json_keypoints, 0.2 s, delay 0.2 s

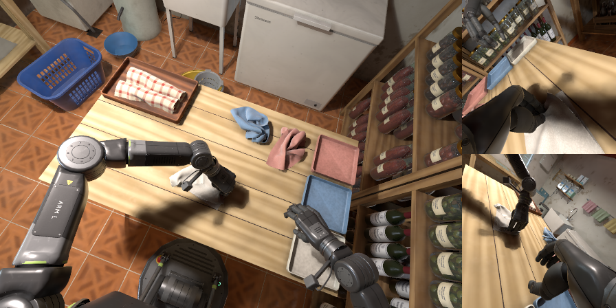R 403 -275 142, 14 16 -98, 67 71 21, 40, tips 15 19 124, 21 75 125, 4 74 125, -12 74 121, -27 77 109. L 452 -17 16, 1 4 -100, 18 98 4, 0, tips 16 -44 124, 21 -57 125, 3 -51 125, -12 -50 122, -27 -52 109. Base. Camera 251 -48 858, 39 5 -92, 34 -93 9
{"right": {"points": [385.5, -294.0, 258.9, 382.7, -296.7, 135.2, 423.1, -253.8, 148.0], "thumb": [14.8, 19.2, 124.4], "index": [20.8, 74.6, 125.3], "middle": [4.0, 74.4, 125.4], "ring": [-12.1, 74.3, 121.4], "little": [-27.1, 76.7, 109.0]}, "left": {"points": [450.3, -21.7, 135.9, 453.6, -7.4, 16.4, 450.0, -27.0, 15.6], "thumb": [15.7, -44.2, 123.8], "index": [20.7, -57.0, 124.7], "middle": [3.3, -51.5, 125.2], "ring": [-12.2, -50.0, 121.6], "little": [-27.4, -51.9, 109.4]}, "base": [0.0, 0.0, 0.000]}

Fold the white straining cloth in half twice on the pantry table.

{"right": {"points": [386.4, -294.1, 258.6, 383.2, -296.9, 134.9, 423.9, -253.7, 147.7], "thumb": [14.8, 19.3, 124.4], "index": [20.8, 74.5, 125.2], "middle": [3.8, 74.2, 125.6], "ring": [-12.1, 74.4, 121.4], "little": [-27.1, 76.8, 108.9]}, "left": {"points": [450.0, -21.2, 132.0, 454.9, 3.0, 12.9, 447.7, -35.7, 11.2], "thumb": [14.8, -23.2, 124.8], "index": [20.8, -73.0, 125.7], "middle": [4.4, -67.6, 125.1], "ring": [-12.4, -73.3, 122.5], "little": [-29.6, -71.2, 110.4]}, "base": [0.0, 0.1, 0.000]}
